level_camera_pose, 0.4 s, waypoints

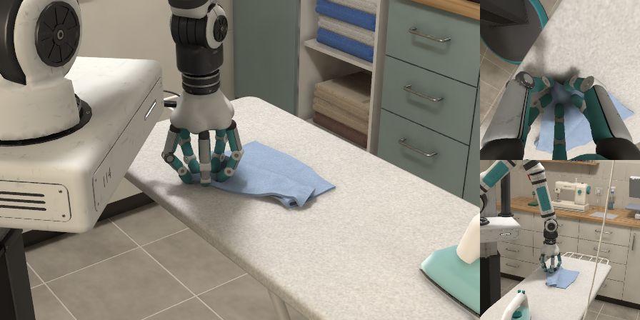R -65 602 1141, 0 100 1, 92 -1 39, 41, tips 0 -30 146, 23 -7 147, 17 21 147, -17 22 147, -21 -7 147. Camera 1498, 0 45 89, 100 1 0
R484651535500600501592499539041t500500500i500500500m500500500r500500500l500500500

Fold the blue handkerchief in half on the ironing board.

R483652535500600500592500539042t500500501i492502500m499500500r501502500l509503500
